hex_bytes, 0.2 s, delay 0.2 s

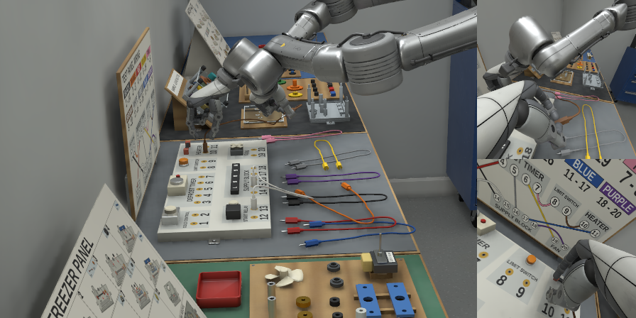R -126 651 1984, -5 100 -1, -100 -5 2, 11, tips 15 31 134, 16 70 135, 7 47 80, -11 43 71. L 90 580 1894, 53 79 31, 50 0 -87, 0, tips 18 -41 123, 19 -62 124, 7 -49 68, -11 -46 60. Base. Camera 734, -2 34 94, 100 5 0

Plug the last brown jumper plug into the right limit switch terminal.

7646276AF71F95985AE4E8008008008008008008008008008008008008097F8805800800800FFF800800800800800800800800800800800800800800800
